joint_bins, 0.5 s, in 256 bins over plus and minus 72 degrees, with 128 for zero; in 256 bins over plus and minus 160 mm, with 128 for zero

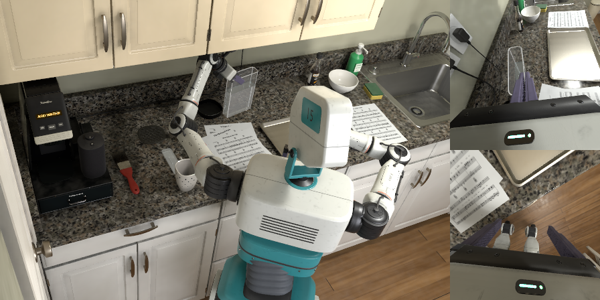R joints 92 18 -82 107 -85 98 -90, 372 -21 63, 0 0 -100, 0 -100 0, 128. L joints 78 40 -37 61 79 -81 -30, 700 304 200, 56 -46 -69, -64 -77 -2, 3. Torso joints 356. Base. Camera -989 112 1402, 72 9 -69, 23 -97 12

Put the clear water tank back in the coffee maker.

128 128 128 128 128 128 128 255 107 149 142 165 139 133 140 0 128 128 128 128
